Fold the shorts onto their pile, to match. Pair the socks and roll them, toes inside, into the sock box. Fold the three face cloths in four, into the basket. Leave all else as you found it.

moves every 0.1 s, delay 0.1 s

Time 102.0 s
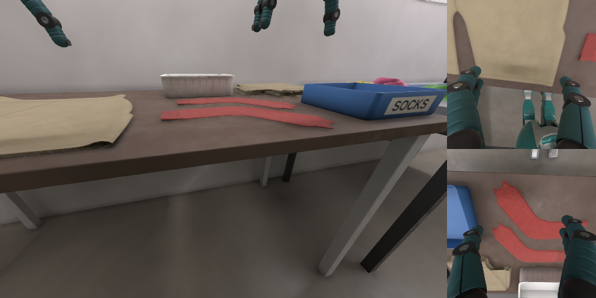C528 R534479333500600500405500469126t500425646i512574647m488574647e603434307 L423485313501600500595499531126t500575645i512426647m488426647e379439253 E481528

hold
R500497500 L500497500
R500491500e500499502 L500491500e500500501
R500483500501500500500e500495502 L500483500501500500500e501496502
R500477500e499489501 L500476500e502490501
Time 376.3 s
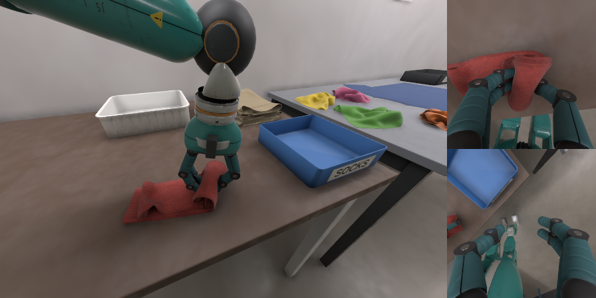C535 R590491293500600500594500465055t500463645i512535647m488535647e625431226 L494554303494600501600506499018t500518646i512484647m488483647e426474296 E508535

L496497499500495485500t500496499i500504499m500503499e467500493
L497497499500496485500t500491497i500508498m500507498
L496498499500496484500t500488495i500510497m500508497
L495498499501495484500t500491497i500507498m500506498
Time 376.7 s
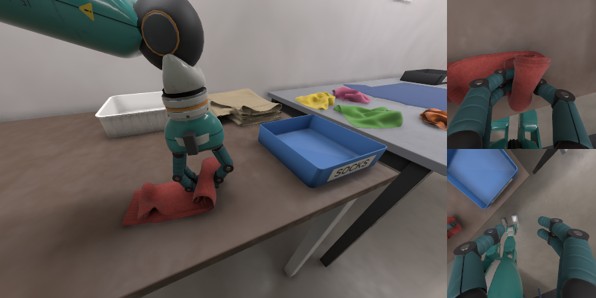C535 R590491293500600500594500465055t500463645i512535647m488535647e625431226 L493553303516599501599484505010t500514645i512488646m488487646e412474293 E508535

L495498499502495484500t500495498i500504499m500503499
L495499498502496484500t500497499i500502499m500502500
L495499498502496483500t500498500i500502500m500501500
L495499499502495483500t500499500i500501500m500500501
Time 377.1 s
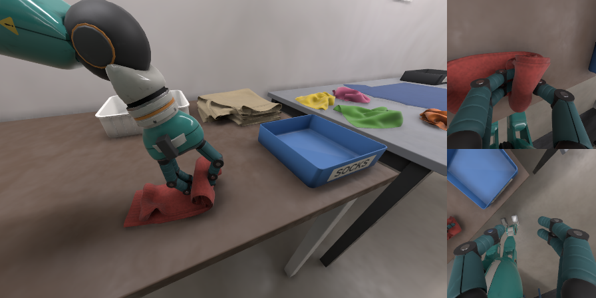C535 R590491293500600500594500465055t500463645i512535647m488535647e625431226 L491552302539592506591460511011t500515645i512488646m488487646e397478286 E508535

L495498499502495484500t500499500
L495499498502495484500
L495500498502496483500i500501500
L494501498503496483500
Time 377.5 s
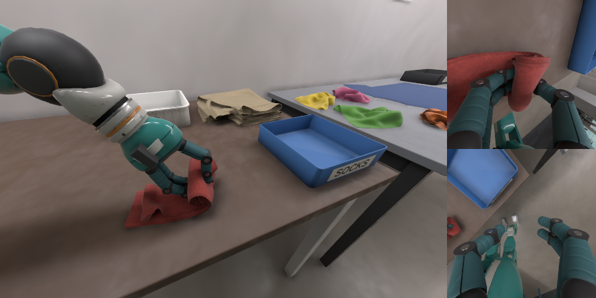C535 R590491293500600500594500465055t500463645i512535647m488535647e625431226 L489552302560579512578439515012t500516646i512487646m488486647e386481276 E508535

L494500498504496484500
L494501498504497484500t500499500
L495501499504497484500
L494502498504496484500
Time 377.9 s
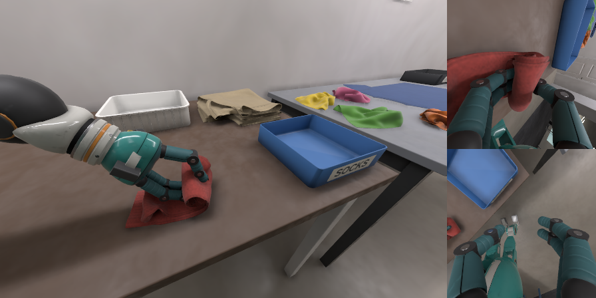C535 R590491293500600500594500465055t500463645i512535647m488535647e625431226 L487552301576562519561422515013t500517646i512487647m488486647e378485267 E508535

L494501498504496484500t500498499
L494501498504497484500
L496501499503498490500
hold
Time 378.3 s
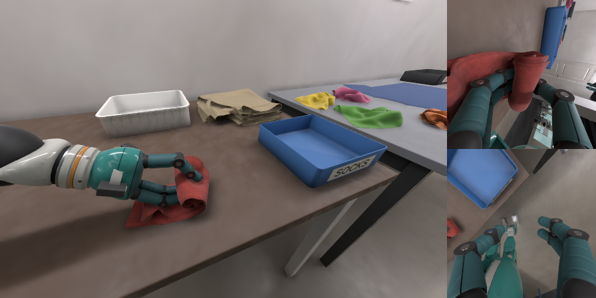C535 R590491293500600500594500465055t500463645i512535647m488535647e625431226 L485552301586545525543411513013t500516646i512487647m488486647e374488261 E508535

hold
L501500500500500499500
hold
hold
